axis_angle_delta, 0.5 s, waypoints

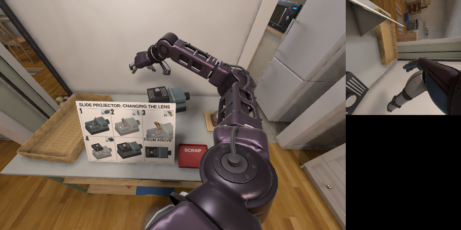R 576 -380 318, 54 -36 -76, 62 79 6, 81, tips 13 -11 103, 20 89 104, 5 90 105, -8 34 55, -18 33 50. Base. Head -48 47. Camera 104 -62 611, 45 -50 -74, -74 -67 0

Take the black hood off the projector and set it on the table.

position: -4.5 -1.5 -3.9; rotation: 0.32 0.85 0.42 14.8; thumb: 0.0 0.0 0.0; ring: 0.0 0.0 0.0; little: 0.0 0.0 0.0
base: 0.0 0.0 0.0
